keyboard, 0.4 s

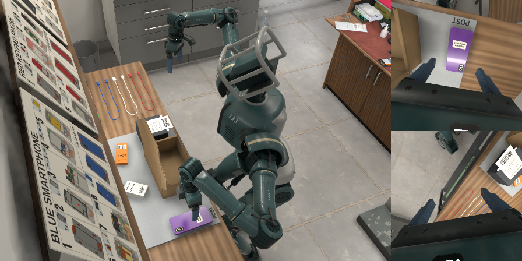R -64 1141 1467, -3 99 -17, -31 -17 -94, 110. L 11 1235 788, 0 100 0, 33 0 -94, 96. Base. Camera 1359, 2 73 68, 100 -3 0

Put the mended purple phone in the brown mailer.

R> a10 f31 w21 k9 e17 l5
